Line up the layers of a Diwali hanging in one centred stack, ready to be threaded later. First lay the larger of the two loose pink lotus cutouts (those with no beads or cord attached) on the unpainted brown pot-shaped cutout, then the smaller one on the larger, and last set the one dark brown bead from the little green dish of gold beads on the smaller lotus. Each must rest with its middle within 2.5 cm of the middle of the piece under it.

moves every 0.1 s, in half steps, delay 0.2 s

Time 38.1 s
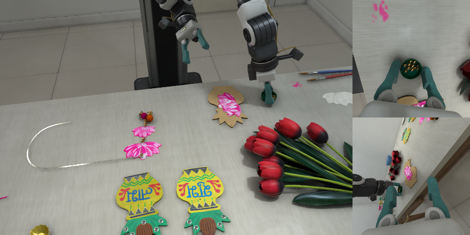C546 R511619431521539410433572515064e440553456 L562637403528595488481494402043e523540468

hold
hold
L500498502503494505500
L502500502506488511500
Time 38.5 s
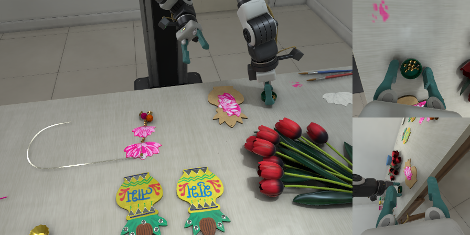C546 R511619431521539410433572515064e440553456 L562637403528595488481494402050e523540468

L501502504508484514500
L501502504508484514500
L499500504508484514500
L501500504508486514500
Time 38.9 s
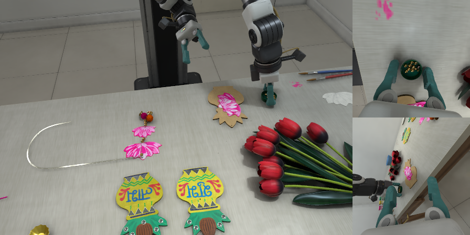C546 R511619431521539410433572515064e440553456 L563637403522597495490497401050e526542467

L500500502505492509500
L500500502501496504500
hold
L500498502500500500500
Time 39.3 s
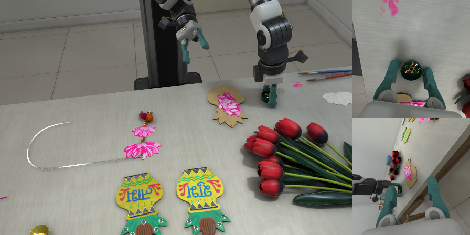C546 R511619431521539410433572515064e440553456 L563637403515599501498501400050e531546467

hold
hold
L500498502500510500500
L498498502500520500500
